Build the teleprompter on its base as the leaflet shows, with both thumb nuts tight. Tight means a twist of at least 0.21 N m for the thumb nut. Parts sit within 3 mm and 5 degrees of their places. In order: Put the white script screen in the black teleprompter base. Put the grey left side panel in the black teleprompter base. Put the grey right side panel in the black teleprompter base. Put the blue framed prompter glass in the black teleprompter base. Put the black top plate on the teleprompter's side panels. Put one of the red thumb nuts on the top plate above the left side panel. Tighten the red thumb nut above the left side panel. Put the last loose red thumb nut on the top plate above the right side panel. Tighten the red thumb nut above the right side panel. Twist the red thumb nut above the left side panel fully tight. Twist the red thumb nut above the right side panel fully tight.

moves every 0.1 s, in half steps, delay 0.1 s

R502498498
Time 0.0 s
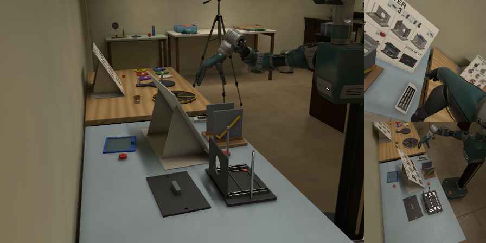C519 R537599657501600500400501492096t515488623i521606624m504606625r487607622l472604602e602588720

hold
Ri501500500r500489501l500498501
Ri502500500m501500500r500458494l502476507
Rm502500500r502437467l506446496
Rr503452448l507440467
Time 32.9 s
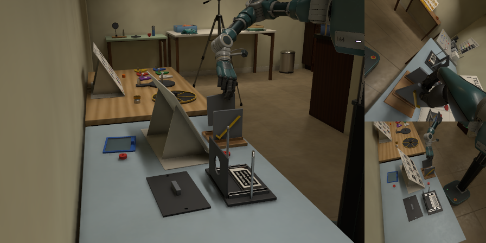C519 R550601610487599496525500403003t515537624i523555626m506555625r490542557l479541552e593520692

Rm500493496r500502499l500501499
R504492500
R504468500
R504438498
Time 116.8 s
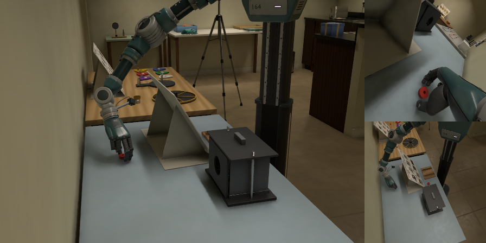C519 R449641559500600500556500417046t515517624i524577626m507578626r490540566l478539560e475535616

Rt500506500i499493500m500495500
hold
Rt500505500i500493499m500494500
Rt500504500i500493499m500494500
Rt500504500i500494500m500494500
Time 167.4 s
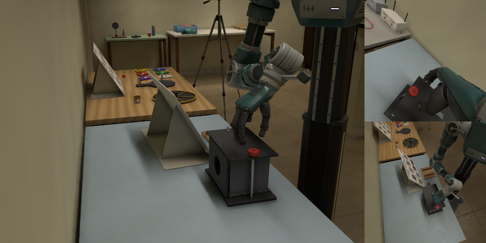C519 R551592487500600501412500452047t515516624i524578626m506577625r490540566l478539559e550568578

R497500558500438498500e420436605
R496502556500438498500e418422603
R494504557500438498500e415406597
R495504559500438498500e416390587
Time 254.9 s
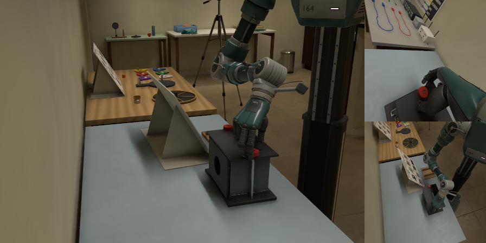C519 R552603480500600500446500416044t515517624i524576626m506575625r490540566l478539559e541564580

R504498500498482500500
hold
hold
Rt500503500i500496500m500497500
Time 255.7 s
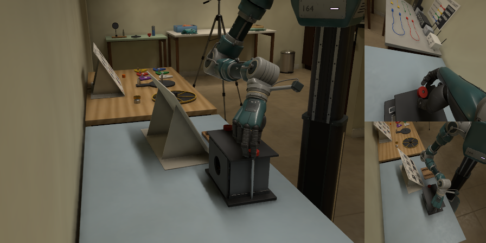C519 R552603480500600500453499412031t515524625i524568626m506570625r490541566l478539559e538562581

Rt500504500i500494500m500495500
Rt499500500i500494500m500495500
Ri499499500m500495500
Ri499499499m500495500
Rt501510498i499493498m500497498r500500499
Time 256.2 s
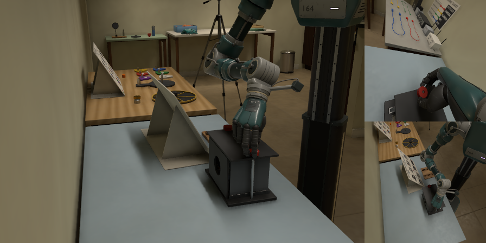C519 R552603480500600500453499412025t515524625i524564626m506563626r490541566l478539559e538562581

Rt502524493i498486496m500492496r500500497l501500498
Rt503530490i498484495m500488494
Rt503528491r500500497l501500497
R504500500500502500500i497484495r500500497
R504502500502514500500t503529489i496483494m499487494r500500497l500500498
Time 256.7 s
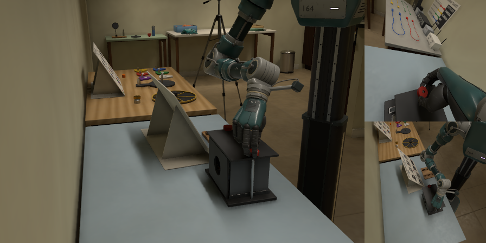C519 R552603480500600500453499412021t515527624i525563626m507563625r490540563l479540556e539562581

R504504500502526500500t503532487i496481493m499485493r500500497l500500498
R504504500502522500500t503527490i497484494m499488494l500501498
R502504500500510500500t505530489i497483494m499486494r500501497l500501498
Rt507534486i497481493m499484492l500501498
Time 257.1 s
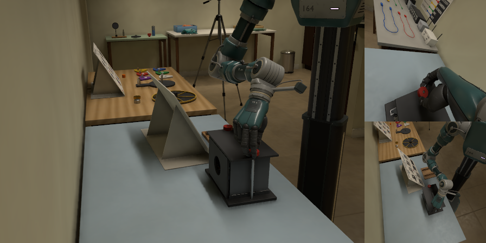C519 R552603480500600500442500419021t512527624i524562626m507563625r490540560l479540554e543565579

R502504502t509537484i496480492m499482492r500501498l500501498
R502504500502504500500r500501498
R504506500502516500500l500501499e513506493
R502508502500528502500r500501499
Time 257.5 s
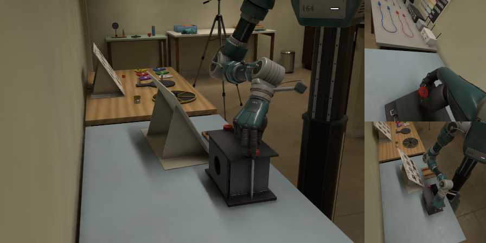C519 R552603480500600500440500420020t512527624i524562626m507563625r490542557l478541551e544566578

R502508502500524502500
Rt512537483m498482491r500501499
hold
hold
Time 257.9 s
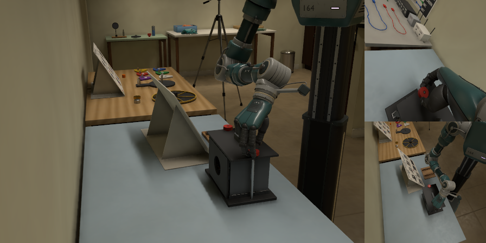C519 R553603480500600500431499428020t509528624i524561625m507563625r490543556l478542551e548567577

R500510504502516500500t515537484
R498512506502530500500
R498512506504526500500
Rt516537483
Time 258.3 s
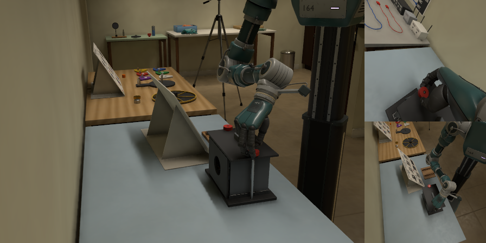C519 R552603480500600499423500436020t509528624i524562626m507563625r490543556l478542551e552569576

R502510504502504500500
Rt517537483
R502510504
R502510504502504500500
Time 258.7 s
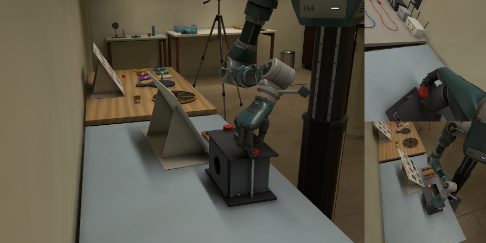C519 R552603480500600500422500438020t509528623i524562626m507563625r490543556l478542551e552569575

R502512504502518500500t518537483i496479491
R502512504502530500500
R504512504502526500500
Rt520538483
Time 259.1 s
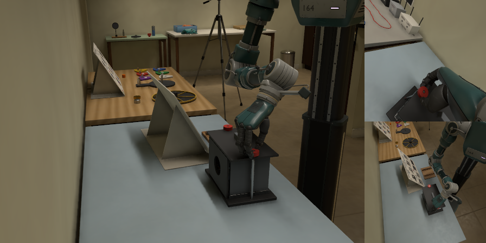C519 R552604480500600500414500449019t509529623i524562626m506562624r490543556l478542551e556570573

hold
hold
R506512500504518500500e515506485
R508514499504530500500e528510474
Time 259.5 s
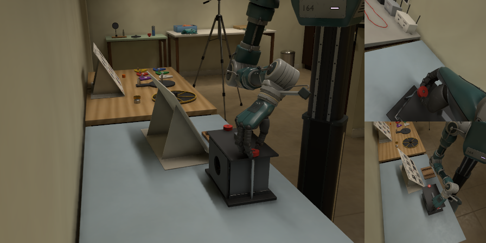C519 R552604480500600500412500453018t509529623i525562626m506562624r490543556l478542551e558571572

R508514499504526500500
hold
hold
Rt515528490i496483494m499487494
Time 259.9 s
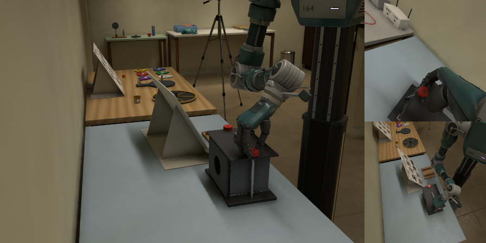C519 R552604480500600501408500462018t508529623i525562625m506562624r490543556l478542551e560572570

Rt507510498i499494498m500495498
Rt500499500i500501500m500501500
Rt501499500i500502500
Rt502498500i500502500m500501500
R506512502t502498500i500503501m500501500
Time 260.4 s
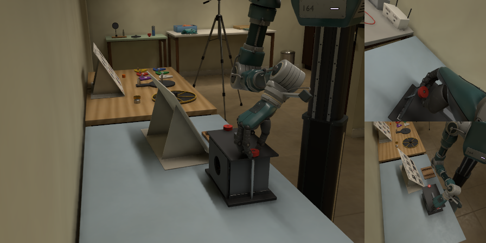C519 R552604480500600501407500463021t505527623i525563625m506564625r490543556l478542551e561572569

Rt503495501i500508501m500505500r500499501l500499501
Rt506490501i500515501m501512500r500499502l500500503
Rt507490501i500518500m501515500r500498506l500499504
Rt508491501i499518500m501512500r500499504l501497504
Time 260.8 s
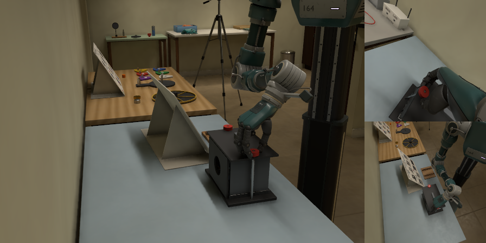C519 R553604480500600501407500463035t509522623i524569625m506573625r490542557l478542553e561572569

Rt507493501i499513500m500507500l501498505
Rt507494501i499507500r500500502
R504506500t505497501i500502501m500502501r500499505l500500503
R502478504500492500500t502499501i501496501m500497501
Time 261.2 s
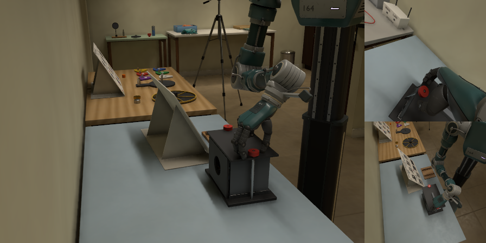C519 R552604480500600501407501463051t514517624i523584625m507581624r490541562l479539558e561572569

R501450512500482500500t500501501i501495501m500496501
R491442545500470500500t498502500i500495500m500495500
R484460577500462500500t499502500i500499500m500499500
R480484602500456500500t500513498i499494499m500495499r500501499l501500499e422442636
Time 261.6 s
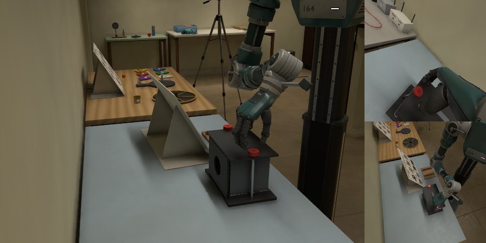C519 R551595486500600502414501450046t515517625i524579626m507577625r490540566l478539560e553569579

R478498608498454500500t500500499i500498500m500499500r500501500l501500500e415416649
R478506610500454500500t500497500i500499500r500500501e413390649
R480508606500456500500e414366637
R482506604500458500500e413342617
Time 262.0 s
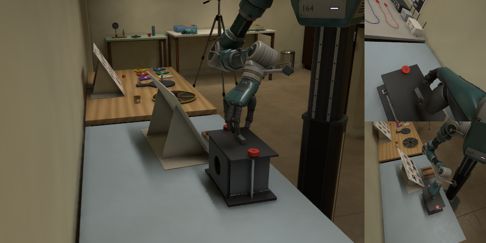C519 R546595508500600501434501425043t515519624i523576625m507576625r491540566l479539559e536548608

R482508598500460498500
R484510581500464498500
R489514563500470498500
R495510537500482500500
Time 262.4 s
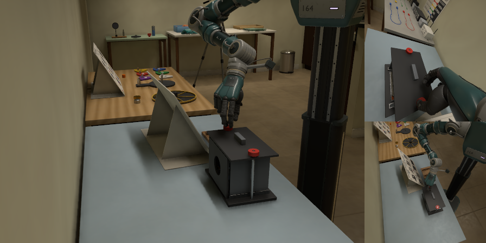C519 R543597527500600501457501410044t515518624i523576625m507576625r490540566l479539559e523519621

hold
R500502500
hold
hold
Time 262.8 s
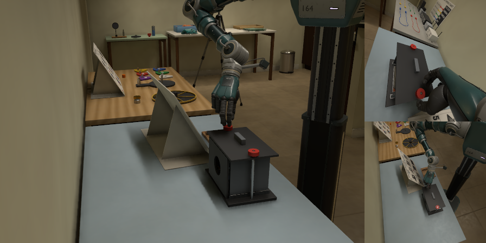C519 R542598530500600501462501408044t515518624i523576625m507576625r490540566l479539559e521515622

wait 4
R504500498
hold
hold
R502500498
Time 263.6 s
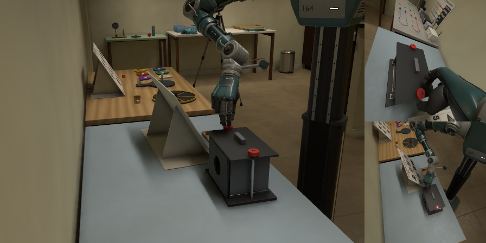C519 R542598529500600501462501408044t515518624i523576625m507576625r490540566l479539559e521516622

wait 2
R500504500500498500500
R498508500
R498518500
R502524498
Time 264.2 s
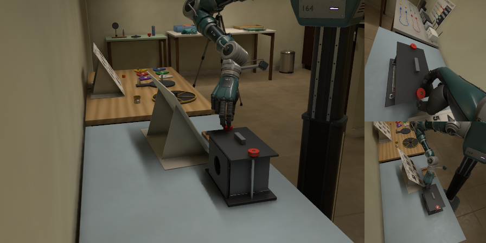C519 R541599530501600501462501407044t515518624i523576625m507576625r490540566l479539559e522516622

R502522498
R502514498
hold
hold
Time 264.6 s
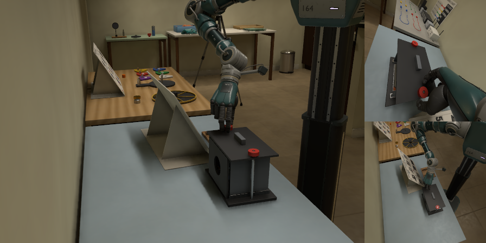C519 R541603530500600501462501407044t515518624i523576625m507576625r490540566l479539559e523519622

hold
R502500502498498502500t500505500i500495500m500495500
hold
R504500502t500505500i500495500m500495500
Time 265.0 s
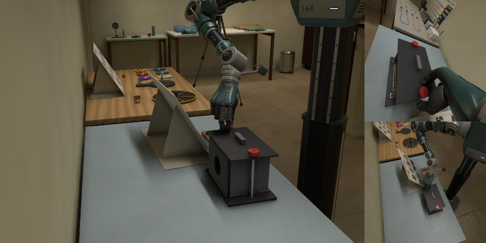C519 R541603530500600500463500407037t515521624i523573625m507572625r490540566l479539559e523518622

Rt500504500i500495500m500495500
Rt500504500i500495500m500495500
Rt500504500i500495500m500495500
Rt500504500i500495500m500499500
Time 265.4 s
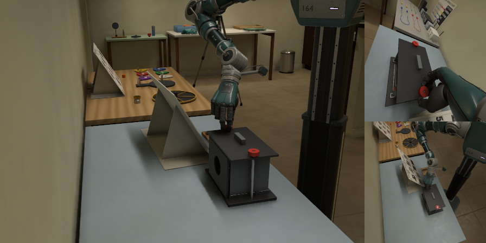C519 R542603530500600500463500407027t515526624i523567625m507568626r490540566l479539559e523519622

R502500500t500504500i500495500
Rt500501500i500499500m500498500
Rt501514496i499493498m499491497r500500498l500500499
Rt502528490i498486495m499484494r500500497l500500497
Rt504536484i497482493m499481491
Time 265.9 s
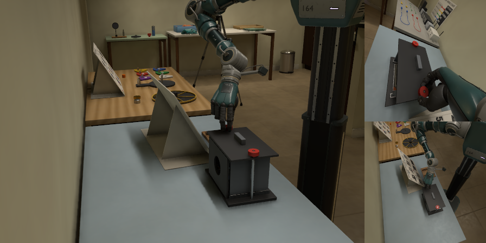C519 R542603530500600500463500407021t515529624i524564625m506566625r491540564l479539557e523518622

Rr500500497l501500497
Rt504535484i497481493m499480491r500500497
Rl501501498
R502500498500502500500r499500497l500500498
R500502500500516500500
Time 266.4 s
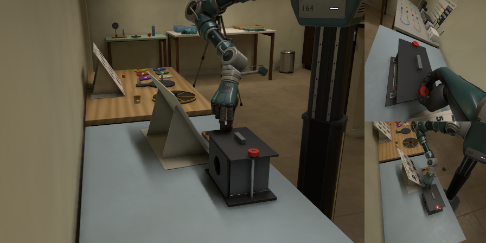C519 R542603530500600500463500407020t515530624i524564625m505565625r490540560l479540554e523519622

R500504500500528500500m501481492r500501497l500500498
R502504500500524500500
hold
Rm499480491r499501499l500501499
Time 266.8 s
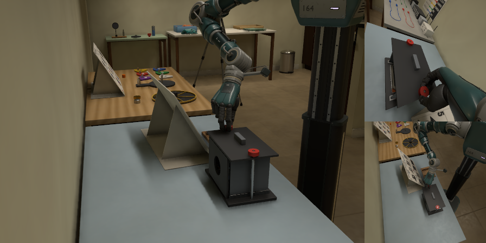C519 R542603530500600499451499413020t513530624i524563625m507566626r491541558l479540552e527523623

hold
R500506500500504500500
R500508500502516500500t507535484r500501499l500501499
R500510502502528500500
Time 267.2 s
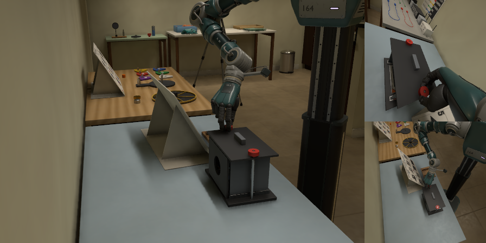C519 R542603530500600499447499415020t512529624i524563625m507566625r490541557l478541552e528524624

R500510502502524500500
Rt510536484r500501499
hold
Rt513536484
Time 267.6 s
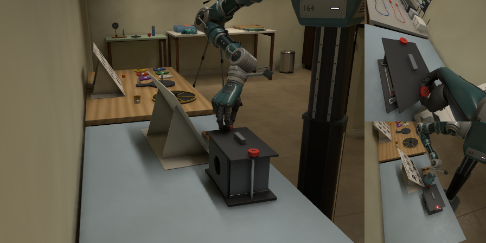C519 R542603530500600499439499421020t510529624i524562625m508566625r490543556l478542551e532528624

R498510504502504500500
R498512504504518500500
R496514506504530500500
R496514506504524500500t514536483
hold
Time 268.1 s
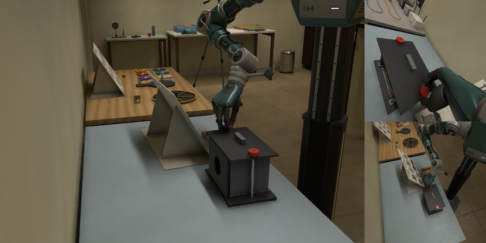C519 R542603529500600499430500429020t509530623i525562625m508566625r490543556l478542551e536532624

Rt517536483m497478490
hold
Rt514528489i497487495m498483493
R496512506504504502500t505510498i499495499m501494498
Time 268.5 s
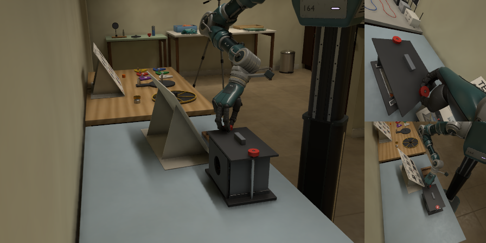C519 R542603530500600500429500429019t509530623i525562625m506566625r490543556l478542551e536532624

Rt500499500i500501500m501501500
Rt500499500i499501500m501501500
Rt500498500i499502500m501502500
Rt500498500i499503500m501503501
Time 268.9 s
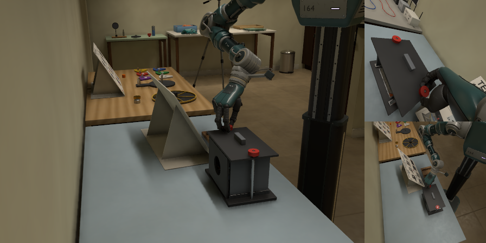C519 R542604530500600500429500430023t509528623i526563625m507568625r490543556l478542551e537533624

R496510506502502500500t501494500i500506500m500506500r500499501l500499501
Rt504489500i498514500m499512500r500497503l501498503
R498510504t505486500i498520500m499519500r500498506l501498505
Rt504487501i499524500m498522500
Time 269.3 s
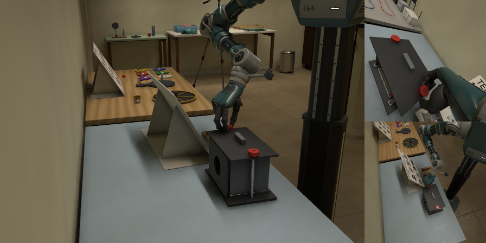C519 R541604531500600500428500431039t511519624i525571624m507575624r490540558l479540553e537532625

Ri497521500m498518500r500500503
Ri497515499m498512500r500500502l500500502
R500504498t501499500i497508500m499506501r500500502
R492476495i499500500m500503501r500500502l500500502
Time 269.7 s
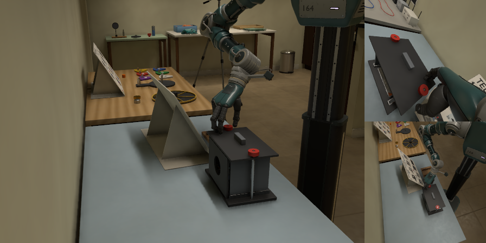C519 R541604531499600500428499431070t514509624i522595624m505593624r490540563l479539557e537533625

R477448492i502491502m500501502r500500502l500500502e455462493
R453438486i503489501m501493501r500500502
R434452483m501490500
R430472483m501492500r500500501
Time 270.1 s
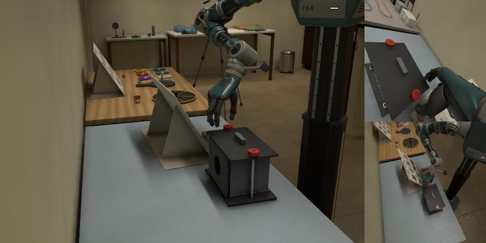C519 R534595529500600501428500431065t515509624i524586625m506591626r490540565l478539559e527524622

R441486487m500495500
R465494491m500498500
R488498495
hold
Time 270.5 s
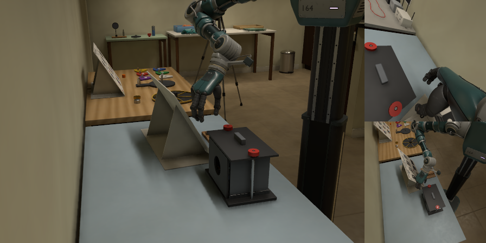C519 R524592527500600501428501430061t515509624i524585625m506585625r490540566l478539559e523520621

hold
hold
hold
hold
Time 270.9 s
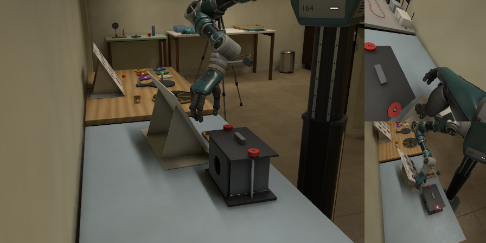C519 R524592527500600501428501431061t515509624i524585625m506584625r490540566l478539559e523520621

hold
hold
hold
hold
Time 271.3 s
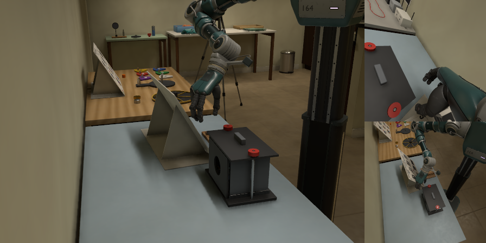C519 R524593527500600501428501431061t515509624i524585625m506584625r490540566l478539559e523520621

hold
hold
hold
hold
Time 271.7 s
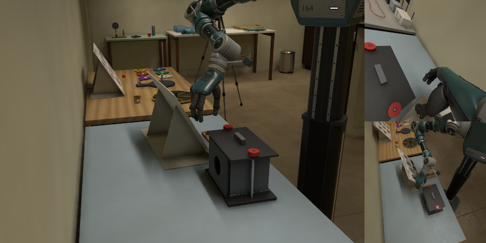C519 R524593527500600501428501431061t515509624i524585625m506584625r490540566l478539559e523520621

done
